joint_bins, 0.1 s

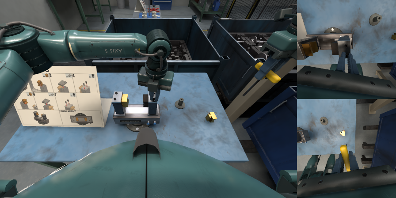R joints 100 73 -79 109 -80 108 -152, 392 -358 331, 0 0 -100, 18 -98 0, 16. L joints 92 11 -93 95 -88 87 -112, 409 -27 208, 0 0 -100, -27 -96 0, 9. Torso joints 406. Base. Head -1 51. Camera 106 -1 568, 63 -1 -77, -1 -100 0

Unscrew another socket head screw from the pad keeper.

127 128 128 128 127 127 128 0 128 127 126 127 128 127 173 1 130 128 128 128 128 128
